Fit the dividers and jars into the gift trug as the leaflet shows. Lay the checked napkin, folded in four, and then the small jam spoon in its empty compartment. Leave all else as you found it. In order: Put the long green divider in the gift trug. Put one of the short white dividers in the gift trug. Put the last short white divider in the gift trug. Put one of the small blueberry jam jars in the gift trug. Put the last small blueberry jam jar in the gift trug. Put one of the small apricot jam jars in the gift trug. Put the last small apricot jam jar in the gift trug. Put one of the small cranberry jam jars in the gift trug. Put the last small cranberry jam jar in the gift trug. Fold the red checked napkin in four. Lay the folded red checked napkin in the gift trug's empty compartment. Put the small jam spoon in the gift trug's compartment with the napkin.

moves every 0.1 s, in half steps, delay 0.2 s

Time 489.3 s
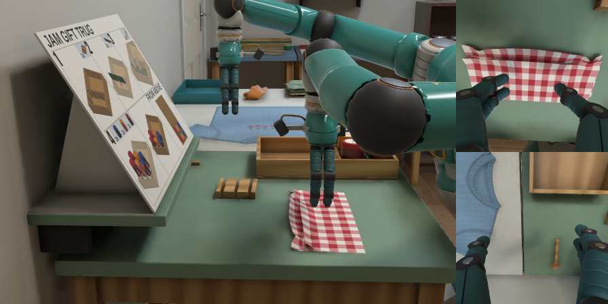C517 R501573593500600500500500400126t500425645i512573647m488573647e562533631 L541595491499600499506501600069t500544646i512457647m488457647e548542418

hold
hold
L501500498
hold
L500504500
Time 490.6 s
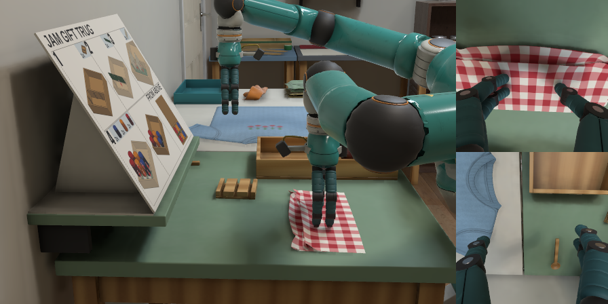C517 R501573593500600500500500400126t500425645i512573647m488573647e562533631 L542604491501600498507502600069t500544646i512457647m488457647e548548417

hold
hold
hold
hold
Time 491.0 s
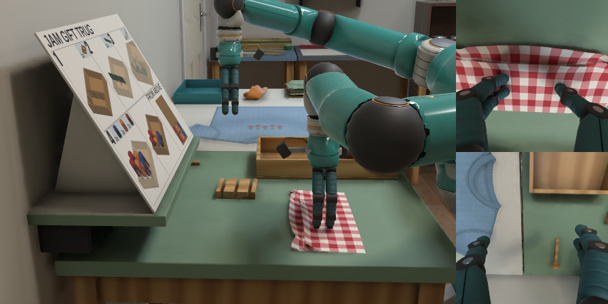C517 R501573593500600500500500400126t500425645i512573647m488573647e562533631 L542604491501600499507501600070t500544646i512457647m488457647e548548417

hold
hold
L500502500
L500504500
hold
L500506500
Lt500501500
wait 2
Lt500494500i500506500m500506500
Lt500488500i500512500m500512500
L500506500500500500500t500488500i500512500m500512500
Lt500488500i500512500m500512500
Lt500499500i500501500m500501500
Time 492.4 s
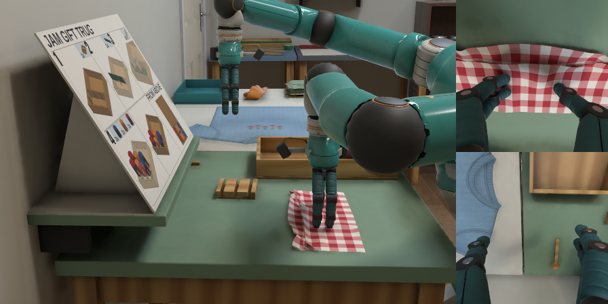C517 R501573593500600500500500400126t500425645i512573647m488573647e562533631 L542604491500600499507501600057t500538645i512463647m488464647e548548417

Lt500495499i500504499m500504499
Lt500493499i500506499m500506499
hold
Lt500494500
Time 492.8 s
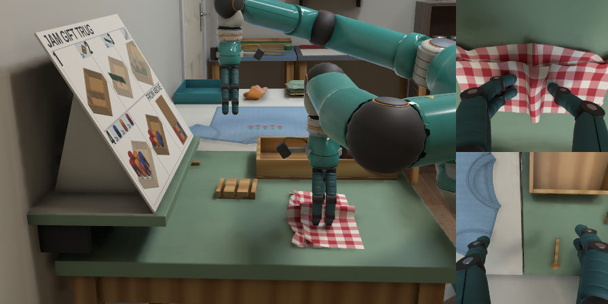C517 R501573593500600500500500400126t500425645i512573647m488573647e562533631 L542604491500600499507501600046t500532645i512469646m488470646e548548417

Lt500495500i500504500m500504500
Lt500495500i500504500m500504500
L499506497t500496499i500504500m500504500
Lt500497500i500503500m500503500
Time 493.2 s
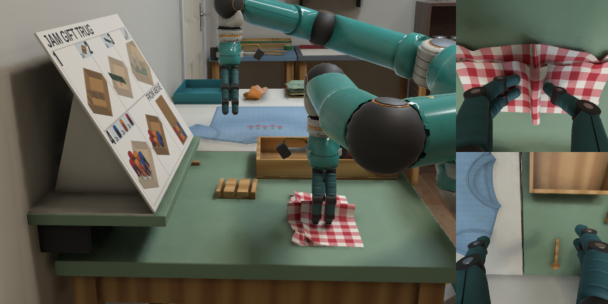C517 R501573593500600500500500400126t500425645i512573647m488573647e562533631 L542604491500600499507501600033t500525645i512475646m488475646e548548417

hold
L500506500t500500501
hold
Lt500501501i500500501m500500501
hold
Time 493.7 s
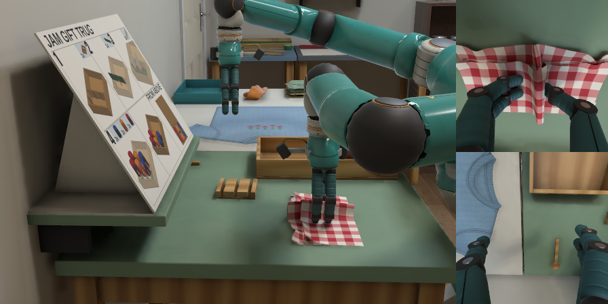C517 R501573593500600500500500400126t500425645i512573647m488573647e562533631 L542604491500600499507501600025t500521644i512479646m488479646e548548417

L501508498t500502501
L501506498t500499500i500502500m500501500
L501504498t500496499i500504499m500504499
Lt500495499
L500502500i500503499m500504499
L500500500t500497500i500503500
Lm500502500
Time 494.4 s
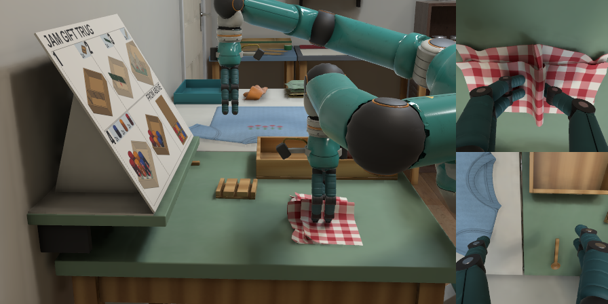C517 R501573593500600500500500400126t500425645i512573647m488573647e562533631 L542604491500600499507501600018t500517644i512482645m488483645e548548417

Lt500498500i500502500m500502500
Lt500498500i500502500m500503500
Lt500498500i500502500
Lt500498500i500503500m500502500
L500502500t500498500m500502500
Lt500498500i500502500m500502500
Lt500498500i500502500m500502500
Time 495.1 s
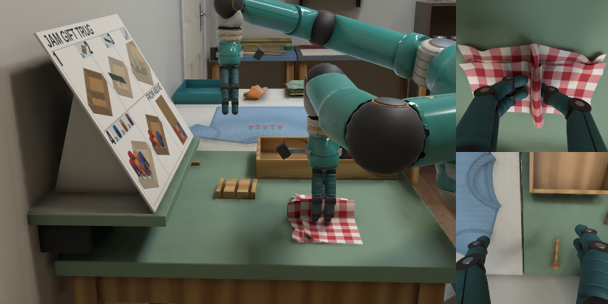C517 R501573593500600500500500400126t500425645i512573647m488573647e562533631 L542604491500600499507501600009t500513644i512487645m488487645e548548417

Lt500498500i500502500m500502500
Li500502500m500502500
Lt500498500i500502500m500502500
Li500502500m500502500
Lt500498500i500502500m500502500
L500500500i500502500m500502500
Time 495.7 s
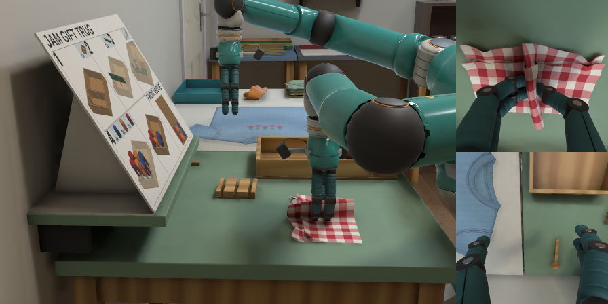C517 R501573593500600500500500400126t500425645i512573647m488573647e562533631 L542604491500600499507501600003t500510644i512490645m488490645e548548417

Lt500498500i500502500m500502500
Lt500498499
Lt500497499i500502499m500502499
Lm500503499
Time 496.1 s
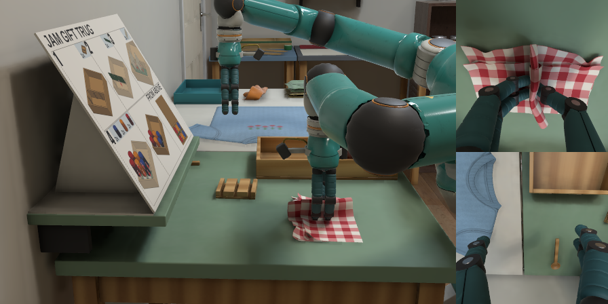C517 R501573593500600500500500400126t500425645i512573647m488573647e562533631 L542604491500600499507501600000t500509644i512491645m488492645e548548417

L500494500
L500484500
L500472500
L500466500
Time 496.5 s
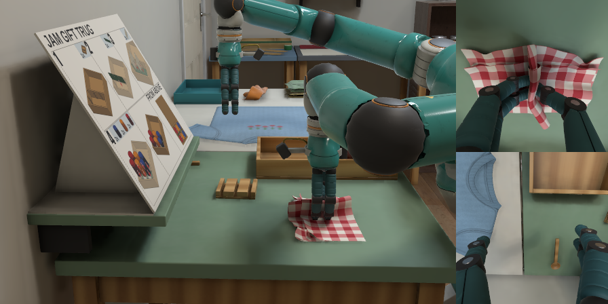C517 R501573593500600500500500400126t500425645i512573647m488573647e562533631 L542604491500600499507501600000t500508644i512492645m488492645e548548417

L500454500
L500436500
L500422500
L500416500
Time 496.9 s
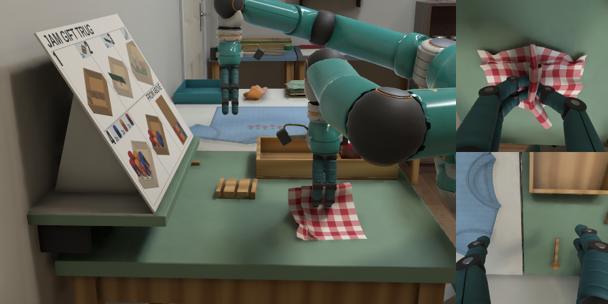C517 R501573593500600500500500400126t500425645i512573647m488573647e562533631 L542594491500600499507501600000t500508644i512492645m488493645e548542418

L499426518
L496444544e478468547
L492468567500500500500e468480564
L491492580e464490579
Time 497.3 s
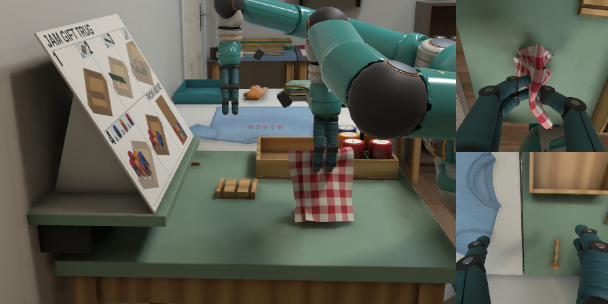C517 R501573593500600500500500400126t500425645i512573647m488573647e562533631 L542579492500600499507501600000t500508644i512492645m488493645e548536420

L491506585
L490510586502498501500
L491510587
L491508585
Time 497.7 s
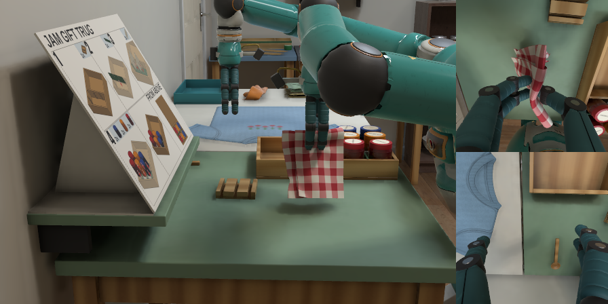C517 R501573593500600500500500400126t500425645i512573647m488573647e562533631 L540575509500600499507501600000t500508644i512492645m488493645e540533436

L493508572
L495506557
L496502535
L497500514502500501500
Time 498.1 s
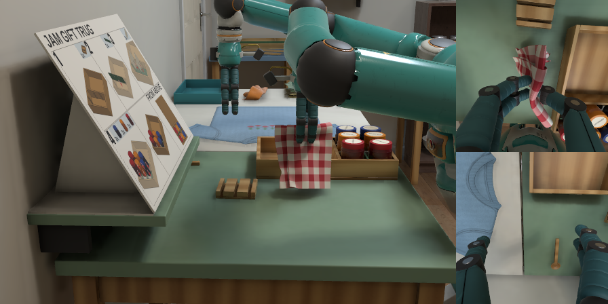C517 R501573593500600500500500400126t500425645i512573647m488573647e562533631 L538577527500600499507501600000t500508644i512492645m488493645e536534454

L499500502
hold
hold
hold
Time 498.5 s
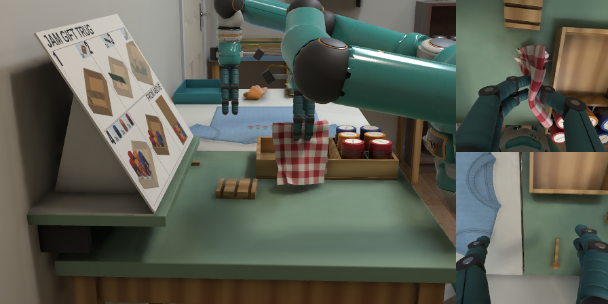C517 R501573593500600500500500400126t500425645i512573647m488573647e562533631 L538578531500600500507500600000t500508644i512492645m488493645e536534458

hold
hold
hold
hold
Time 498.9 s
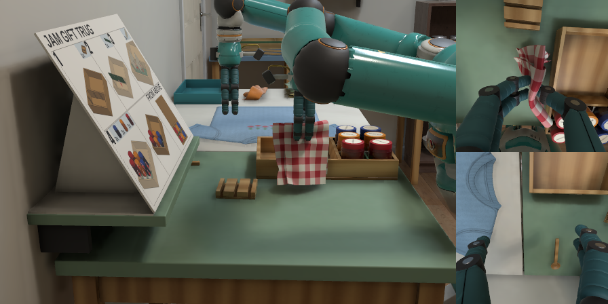C517 R501573593500600500500500400126t500425645i512573647m488573647e562533631 L538578531500600500507500600000t500508644i512492645m488493645e536534458

hold
hold
hold
hold
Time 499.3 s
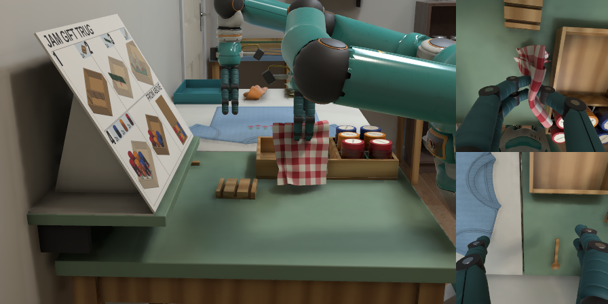C517 R501573593500600500500500400126t500425645i512573647m488573647e562533631 L538578531500600500507500600000t500508644i512492645m488493645e536534458

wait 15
L501500519
L502502540
L504504553
L505506556
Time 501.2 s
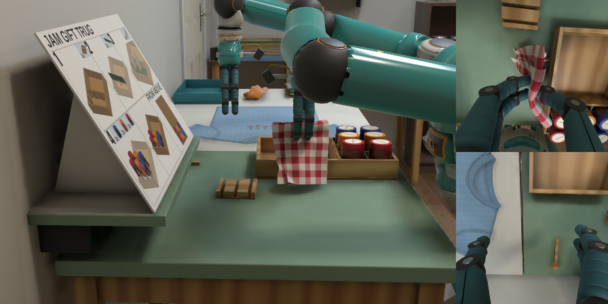C517 R501573593500600500500500400126t500425645i512573647m488574647e562533631 L538578535500600500507500600000t500508644i512492645m488493645e536534462

L506510559
L505514556
L504520553
L504526553
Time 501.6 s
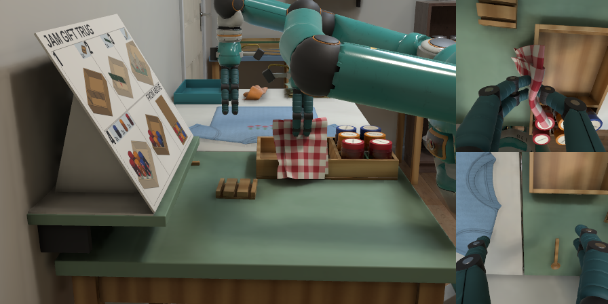C517 R501573593500600500500500400126t500425645i512573647m488574647e562533631 L539580547500600500506500600000t500508644i512492645m488493645e536534474

L503530550
L503530548
L503532548
L503534548
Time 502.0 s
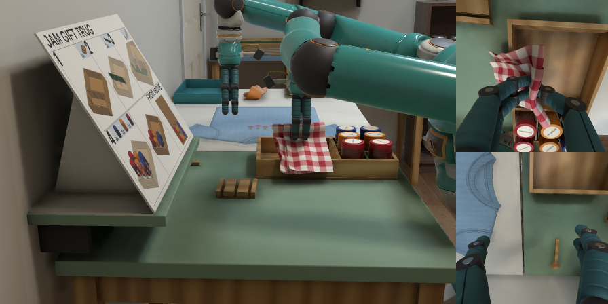C517 R501573593500600500500500400126t500425645i512573647m488573647e562533631 L540585557500600499507501600000t500508644i512492645m488493645e538536482

L503536548
L503536548
L504536546
L503534543
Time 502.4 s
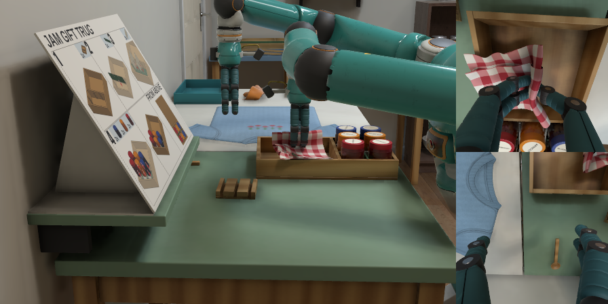C517 R501573593500600500500500400126t500425645i512573647m488574647e562533631 L540593568500600500507500600000t500508644i512492645m488493645e540540492

L502530540
L502526533
L501516519
hold
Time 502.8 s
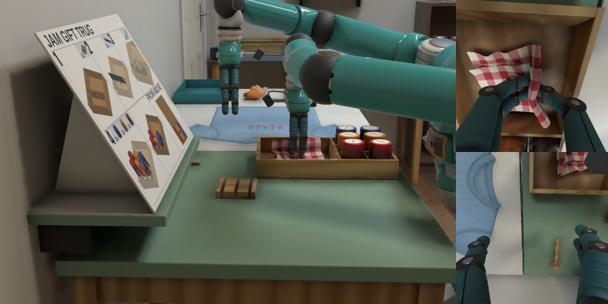C517 R501573593500600500500500400126t500425645i512573647m488574647e562533631 L541600577500600499507501600000t500508644i512492645m488493645e545545503

L500500500502500501500
hold
hold
hold
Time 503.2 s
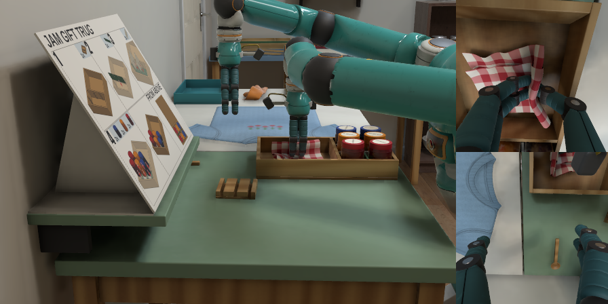C517 R501573593500600500500500400126t500425645i512573647m488573647e562533631 L541601578500600500507500600000t500508644i512492645m488493645e545545503

hold
Li500502500m500501500
Lt500502500i500498500m500498500
Lt500507501i500494501m500493501
Lt500510502i500492501m500491501
Li500493501
Lt500504501
L501496503
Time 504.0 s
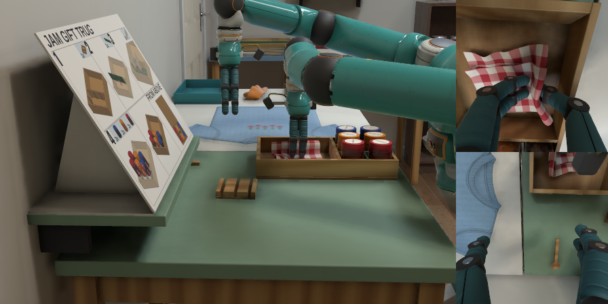C517 R501573593500600500500500400126t500425645i512573647m488573647e562533631 L541601578500600500507500600013t500516645i512486646m488486646e545545503

L500486507
L501478514
L501472522
R491504499t500507500i500494500m500494500 L503466523
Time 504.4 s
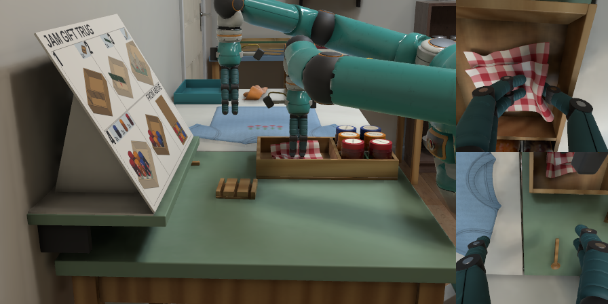C517 R501573593500600500500500400126t500425645i512573647m488574647e562533631 L541600579500600500507500600018t500518646i512483646m488483646e546544504

R473514498t500512500i500489499m500488500 L503460515
R450528494t500511500i500490500m500489500 L495458497
R424542488t500509499i500490499m500490499 L478460469
R409552478t500507500i500489500m500489500 L463460444
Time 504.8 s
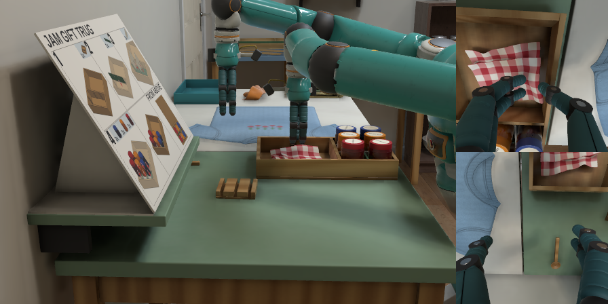C517 R497575593500600500500500400113t500434646i512564647m488564647e559535627 L542592583500600500507500600018t500518646i512483646m488483646e549539508

R409560457t500506500i500489500m500489500 L449462420
R423560437t500506500i500489500m500488500 L441464406
R443554423t500507500i500489498m500489497 L438464400499500497500
R459544423t500507500i500489493m500489492 L440464403
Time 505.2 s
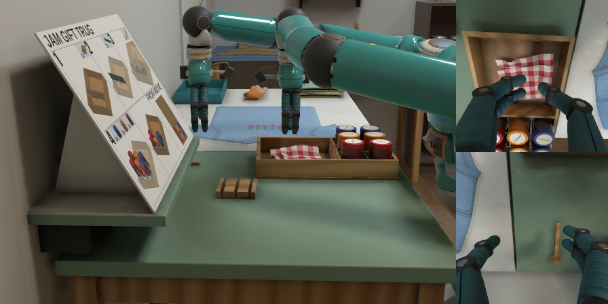C517 R479587586501600500500500400092t500443646i512552647m488551647e547541607 L532583569499600500507500600018t500518646i512483646m488483646e541535493

R473532438t500508500i500488487m500487485 L445468411
R483522461t500509497i500488486m500488487 L452472422
R492510482t500509494i500489491m500489492 L463478440
Rt500509490i500489496m500490497 L475486463
